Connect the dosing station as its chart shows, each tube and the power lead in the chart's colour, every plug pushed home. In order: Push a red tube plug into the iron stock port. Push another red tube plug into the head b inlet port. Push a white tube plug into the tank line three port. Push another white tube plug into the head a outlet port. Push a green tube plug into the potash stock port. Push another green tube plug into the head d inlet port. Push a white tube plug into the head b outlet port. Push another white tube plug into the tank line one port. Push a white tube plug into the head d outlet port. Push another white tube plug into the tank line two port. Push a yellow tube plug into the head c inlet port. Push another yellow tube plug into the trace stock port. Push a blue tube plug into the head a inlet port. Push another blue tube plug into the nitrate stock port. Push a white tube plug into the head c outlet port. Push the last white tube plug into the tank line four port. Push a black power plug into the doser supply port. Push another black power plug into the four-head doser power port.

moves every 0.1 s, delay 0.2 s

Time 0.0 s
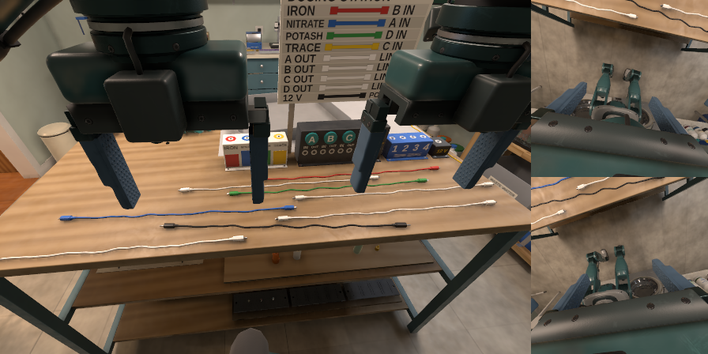C538 R541545301500600500600500505110e611513286 L483542292500600500600500506110e416519301

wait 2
R500501502501500500500
R499502505502500501500
R498503508503500502500
R498504512505499502500
R498506515507499502500e502501498
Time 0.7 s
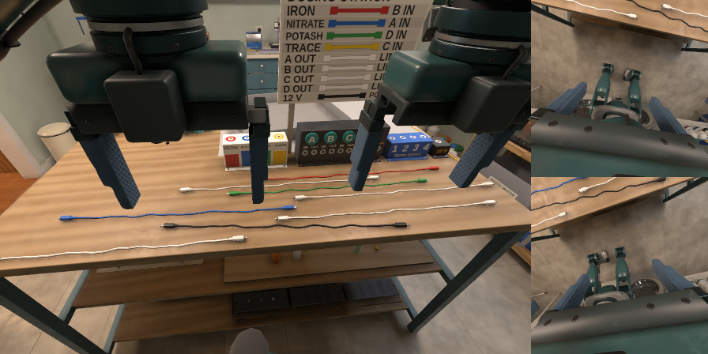C538 R540545303498600503600502505110e611514286 L483542292500600500600500506110e416519301

R498506518508499502500e504500496
R498506521510498503500e504502496
R498507525511497503500e504505498
R498507528512497502500e504504498
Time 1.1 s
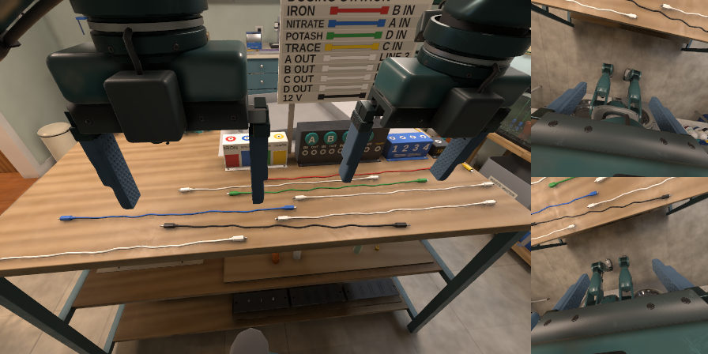C538 R539548311495599516600504508110e612515285 L483542292500600500600500506110e416519301

R498506530514496502500e505504497
R499504532516495502500e506505496
R500503533518494501500e506506496
R501502535519492500500e506506495
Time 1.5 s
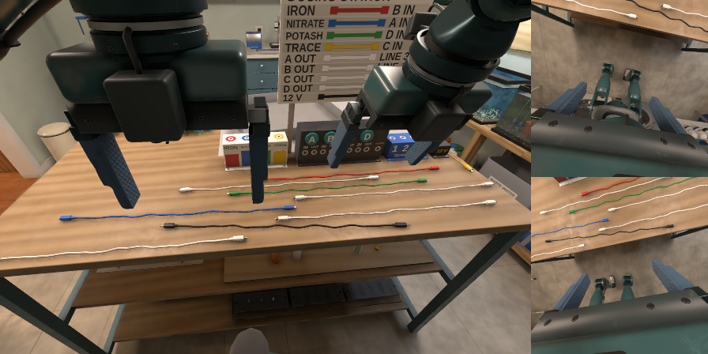C538 R539551326489592538599505517110e614517284 L483542292500600500600500506110e416519301

R501500535520491499500e507506494
R501497535522490497500e507507495
R501495533523488495500e506507495
R500492532524487494500e507507494
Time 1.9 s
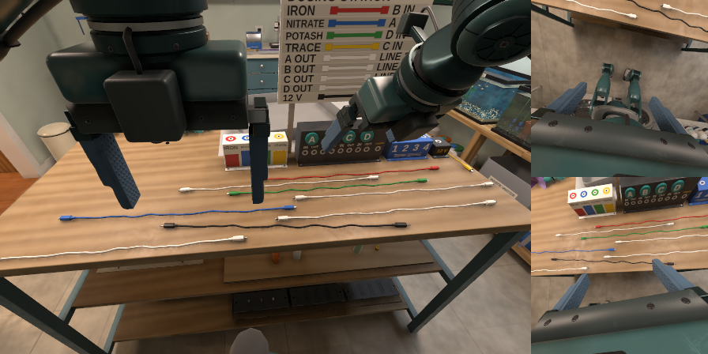C538 R539551341485576563595494531110e617520282 L483542292500600500600500506110e416519301

R497489529525485493500e507508494
R493485525526482491500e506507494
R488481521528480489500e506506494
R481477515530478488500e506506495
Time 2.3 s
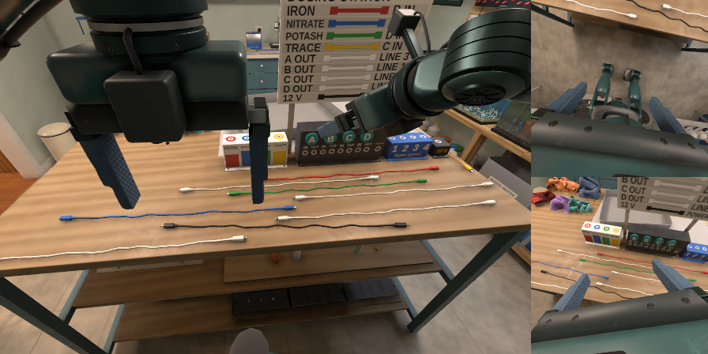C538 R538547352476554581585471545110e620523279 L483542292500600500600500506110e416519301

R474474507532476486500e504505497
R468471499533473485500e502503498
R462471489534470483500e501500498
R459474479534469482500
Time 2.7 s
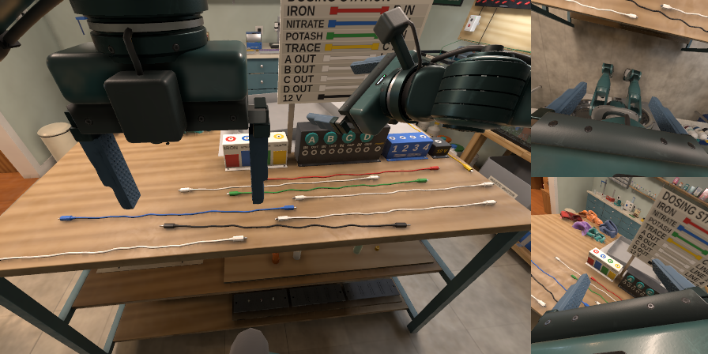C538 R527536356452521585556433548110e621525278 L483542292500600500600500506110e416519301

R458480471534468481500
R461489465532469480500
R465499459531469479500
R471508456531468478500
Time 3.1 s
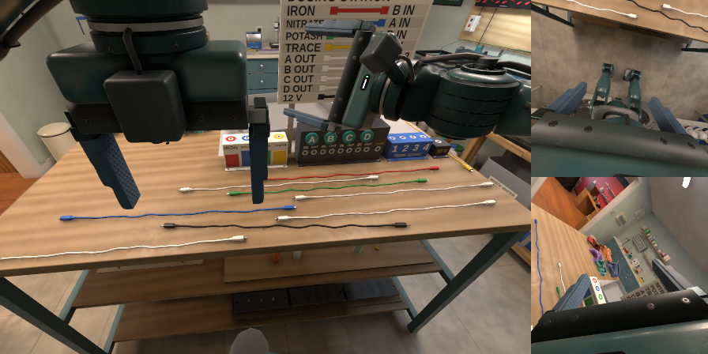C538 R509527345419502559512403521110e620524279 L483542292500600500600500506110e416519300

R479519457530469476500e496494503
R487529459529469475500
R497538462527470474500
R507542467525471473500
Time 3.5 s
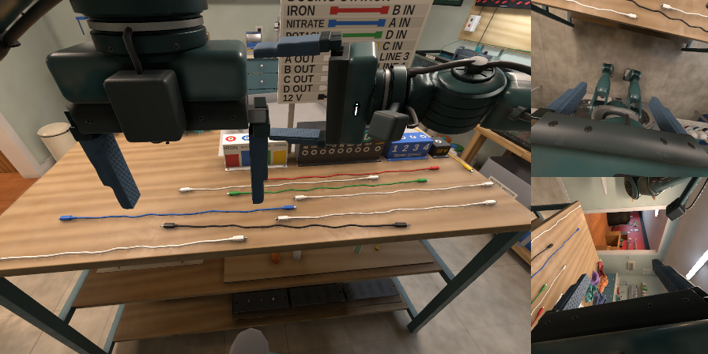C538 R499535326403518519477407472110e619522281 L483542292500600500600500506110e416519301

R516545473523472472500e496496504
R524547481522473472500
R533547488520474471500
R539543494517476471500e495495504
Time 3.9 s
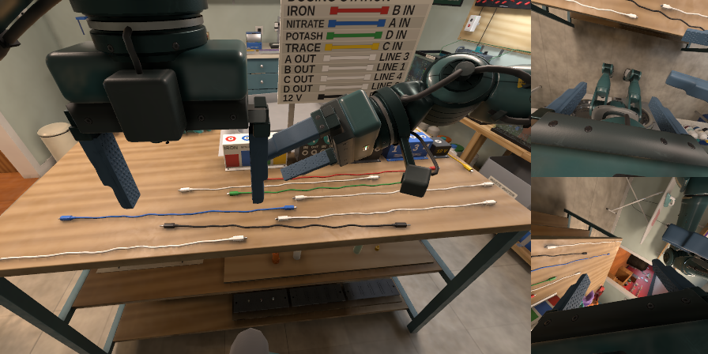C538 R507557313421560490466443425110e617520282 L483542292500600500600500506110e416519301

R545538500515478470500e495496504
R549533505513479470500e495496504
R551526508511481471500e494495504
R551518511510483471500e496495503
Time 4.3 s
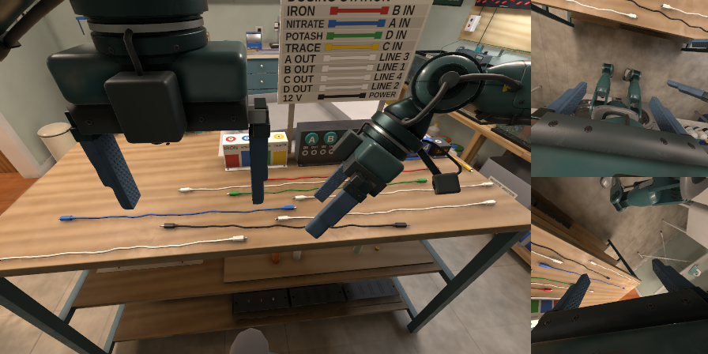C538 R525572313454588486475473407110e615518283 L483542292500600500600500506110e416519301

R551511513508485472500e495494503
R549505513506488473500e496495503
R547500513505490474500e496496503
R543496513504491477500e496496502
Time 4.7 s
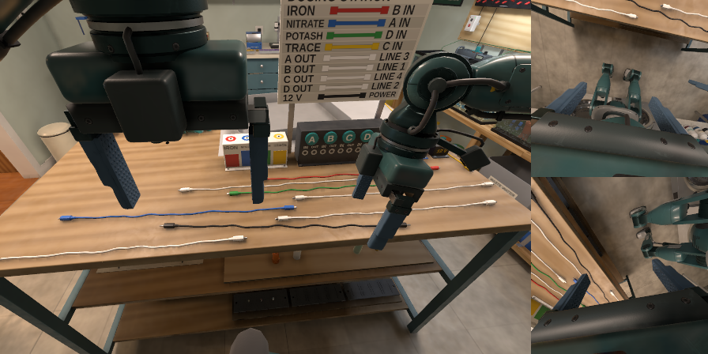C538 R548578319498600493491492401110e614517284 L483542292500600500600500506110e416519301

R539492512504493478500e497497502
R534490510503495480500e497497502
R531489508502496482500e497498502
R527488506501497484500e497498502
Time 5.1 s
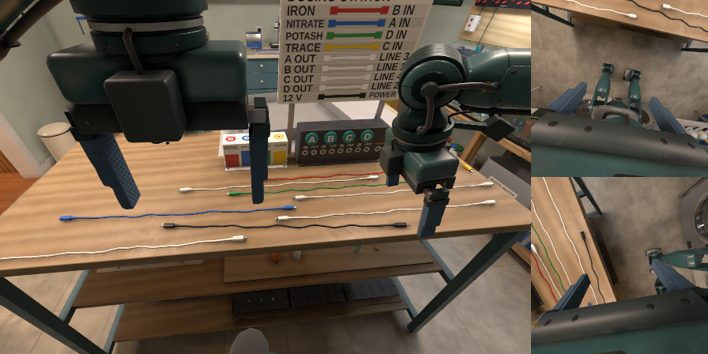C538 R565575324531595500501499400110e613515285 L483542292500600500600500506110e416519301

R522488505501498486500e497497502
R518489505501498488500e497498502
R514490504501499490500e498499501
R510492502500499493500
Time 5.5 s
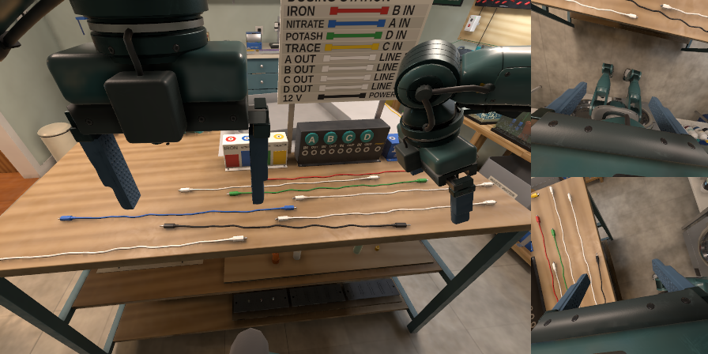C538 R576570327551586503505500400110e612515285 L483542292500600500600500506110e416519301

R507495501500499495500
R504497501500500497500
hold
hold
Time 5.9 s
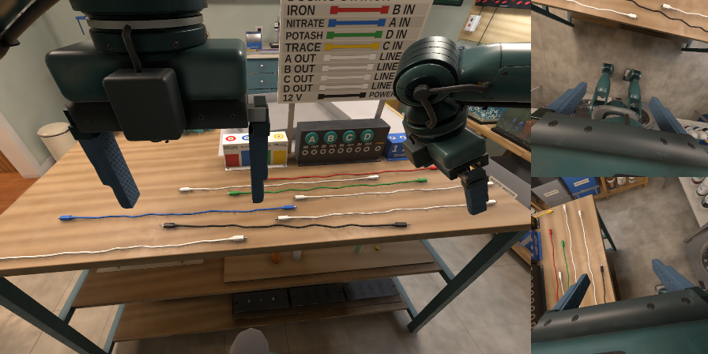C538 R579567327558582503506500400110e611514285 L483542292500600500600500506110e416519301

hold
R500504500 L500503500
R500511500e501511500 L500510500e500510500
R500518500e501520500 L500518500e500518500
R500522500e500522500 L500522500e500522500
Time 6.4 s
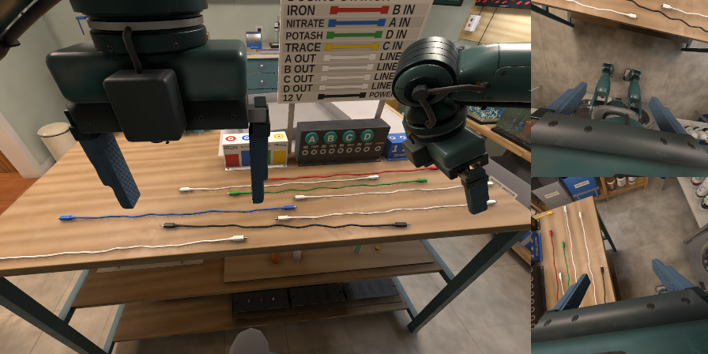C538 R579568327558582503505500400110e611515286 L483543292500600500600500506110e416521301

R500521500e500521500 L500521500e500521500
R500517500e500519499 L500518500e500519500
R500510500e500512499 L500510500e500511500
hold
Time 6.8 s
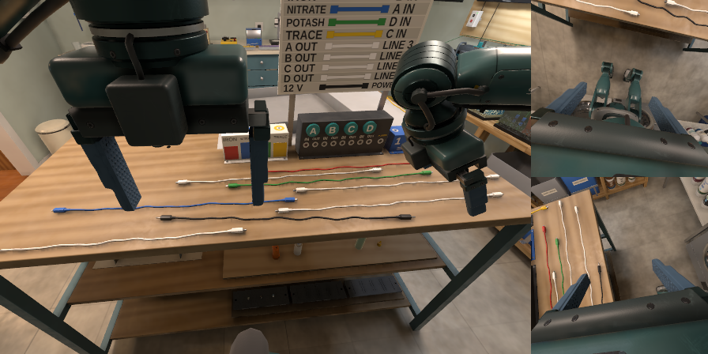C538 R579567327558582503505500400110e611514286 L483543292500600500600500506110e416520301

hold
hold
hold
hold
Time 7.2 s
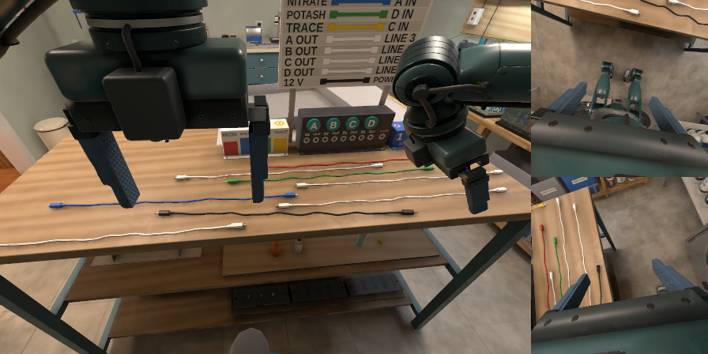C538 R579567327558582503505500400110e611514286 L483542292500600500600500506110e416519301

B501499500
B502496500
B504492501
B507488501
B510485501
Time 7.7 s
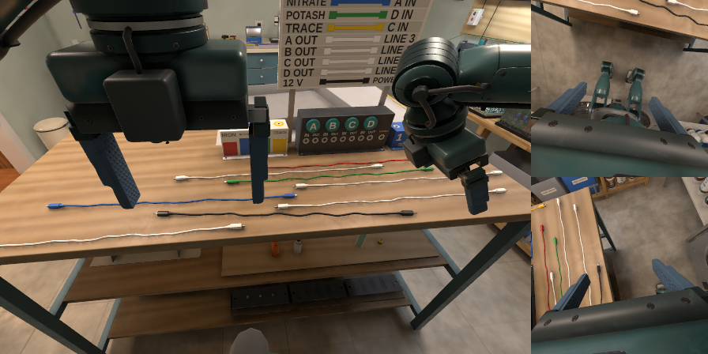C538 R579567327558582503505500400110e611514285 L483542292500600500600500506110e415519300

B511481501
B513478502
B515475502
B517472502
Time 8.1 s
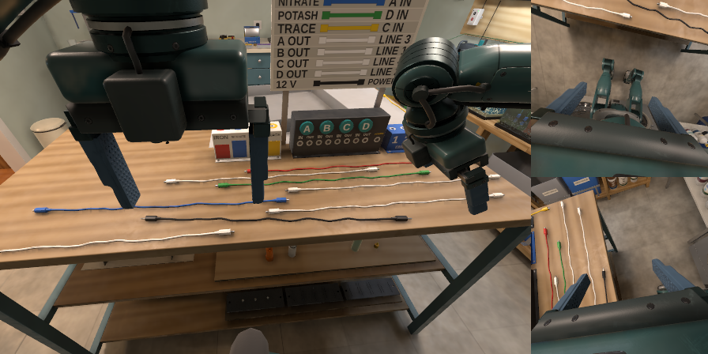C538 R579567327558582503505500400110e610514285 L483542292500600500600500506110e415519300

B518469502
B519468502
B520465503
B521465503
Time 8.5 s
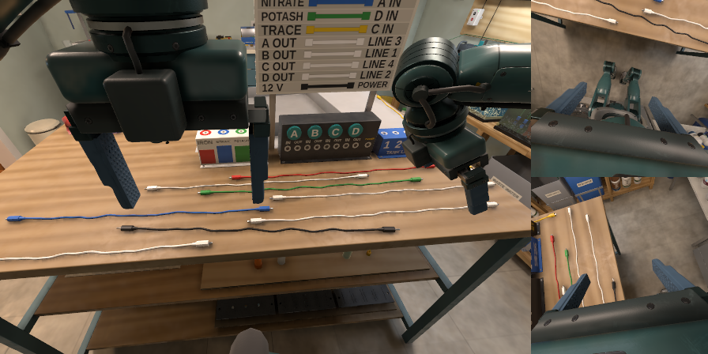C538 R579567327558582503505500400110e610514284 L483542292500600500600500506110e414519300

B522464503
B522463502
B522462502
B522463503
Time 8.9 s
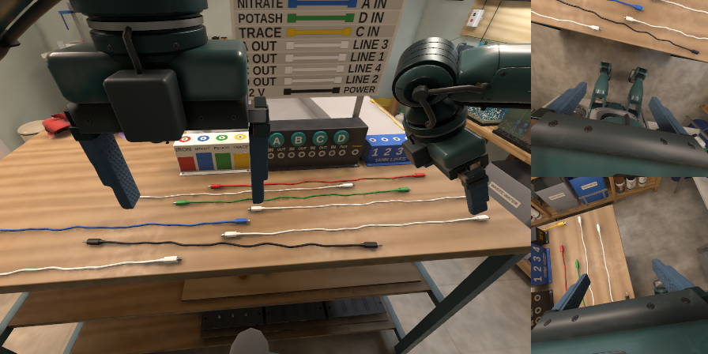C539 R579567327558582503505500400110e609514284 L483542292500600500600500506110e414519299

B522464503
B520465503
B520467503
B519469502
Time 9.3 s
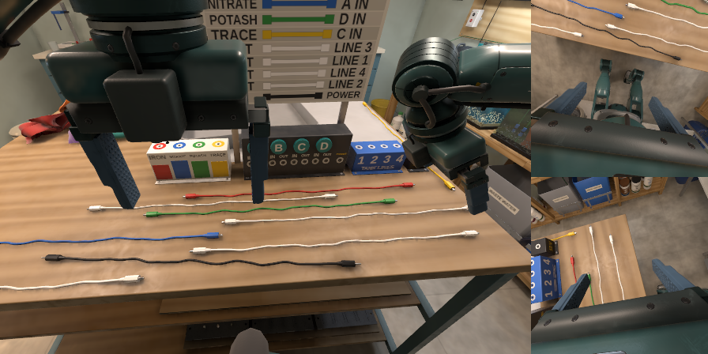C539 R579567327558582503505500400110e611514285 L483542292500600500600500506110e416519300

B517470502
B516472502
B515475502
B513479501
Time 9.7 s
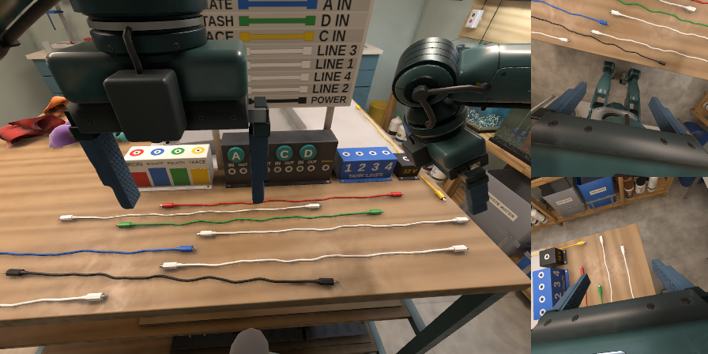C538 R579567327557582503505500400110e611514286 L483542292500600500600500506110e416519301

B510482501
B508486501
B506490501
B504493501
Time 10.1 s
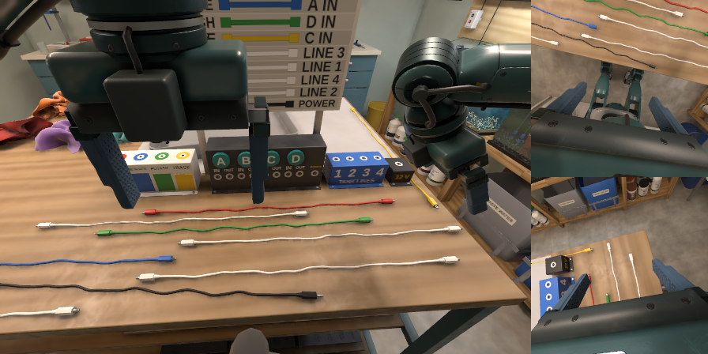C538 R579567327557582503505500400110e611514286 L483542292500600500600500506110e416519301

hold
hold
hold
hold
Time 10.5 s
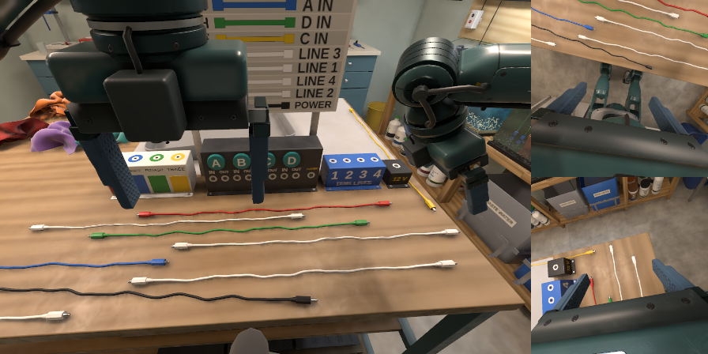C538 R579567327558582503505500400110e611514286 L483542292500600500600500506110e416519301

hold
hold
hold
R500502502500500500497 L496504504501497501497e494496496
R500504505500500500490e497496501 L491509510502493503491e487490491
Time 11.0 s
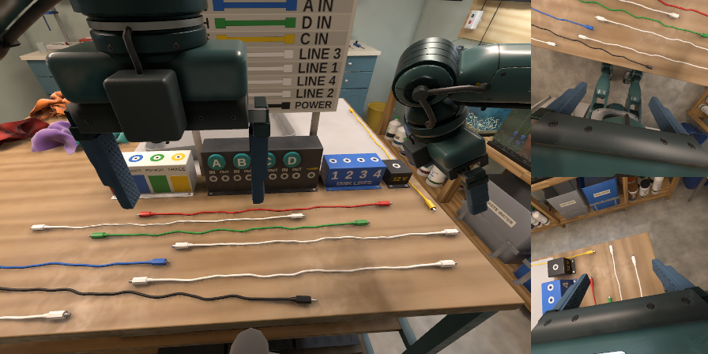C538 R579567327558582503505500400110e611514286 L483542292500600500600500506110e416519301

R499505508500500501500e495494502 L487513515503490504500e483487487
R499506510500500501492e495496503 L483517518505488504493e482486485
R500508511e495499505 L481519521505486505500e482486484
R500509512500500501493 L479520522505485506492e486485484
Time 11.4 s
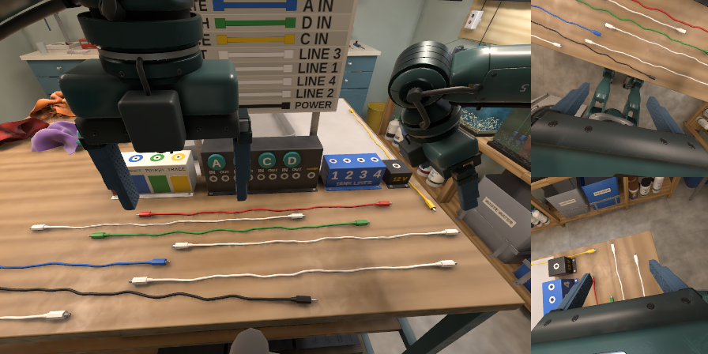C538 R579570331557582503505500400093e610513287 L477549299493600505597506523094e409514295

R500509512 L478520523506484506500e489485485
R500508512500500501493 L479520523506484506493e492491490
R499508512 L479520522506485506500e495500497
R499509512500500501493 L479521522506485506493e496506500
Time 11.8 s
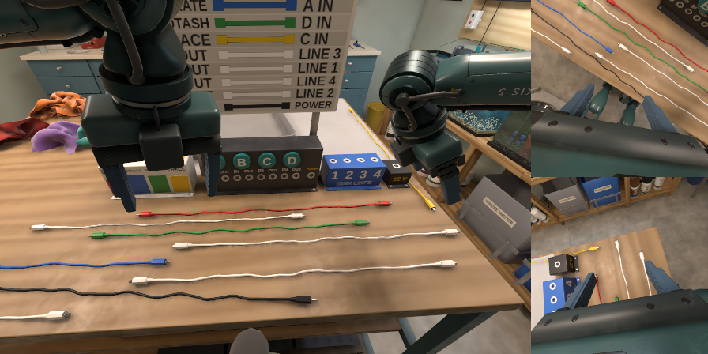C538 R579573336556583503505500400079e608514289 L468557308483598510589511544079e404509290

R499509512 L479521522505484506500
R500509512501500501493 L479521522505484506493
R500509513 L479521522506485506500
R499509513500499501493 L479521522506485506493
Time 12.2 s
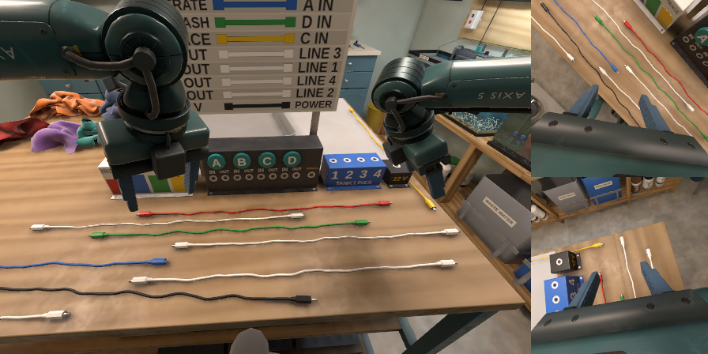C538 R579577342555584503505500400065e605515292 L458568319470595512573515567065e403512290

R499509512 L479521521506484506500
R499510512500500501492 L479520521506484506493
R499511512 L479520521506484506500
R499511512500500501493 L480520521505485506492
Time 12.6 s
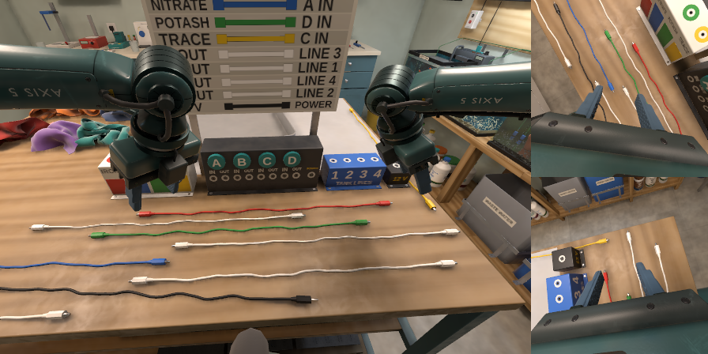C538 R578581347554584503505500400050e603518295 L449576328460591512555514582051e403516293

R499511512 L480521521505485506500
R500512512501500501493 L480521521506485506493
R500514512 L479520520506485506500
R500515512500500501493 L479520520506485506493
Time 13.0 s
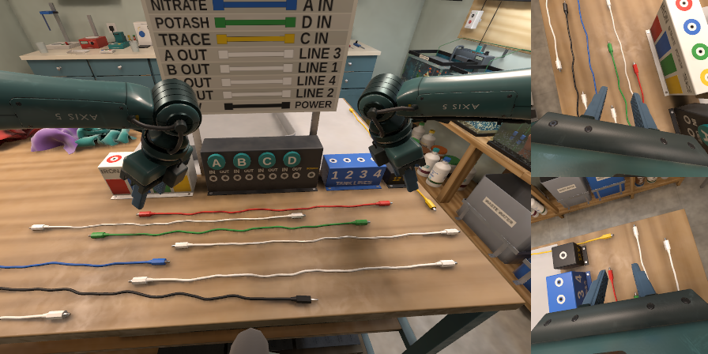C538 R578586352553585503505500400036e600520298 L440585337449586508533511594036e405521296

R499518512 L479521521505485506500e511510509
R499519512500500501495 L480521520505485506495
R499518510 L483517517505487506500
R499515508 L486514514504489505500
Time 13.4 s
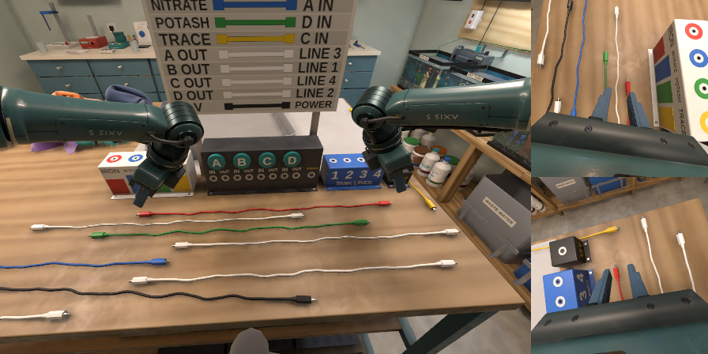C538 R578595358551586502505500400024e597525302 L430596347439579500506504600024e409526300

R500511506500500501500 L490510510503493503500
R500507504 L493507507502495502500
R500503502 L497503504
R500501501501499500503 L499501501501500500503
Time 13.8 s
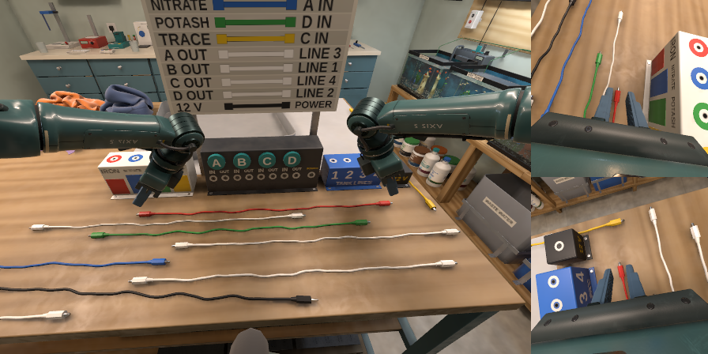C538 R578599360551586502505500400024e595528304 L426599351436577496495501600024e413530302

hold
R500500500500500500496 L500499500500500500496
R500500500
hold
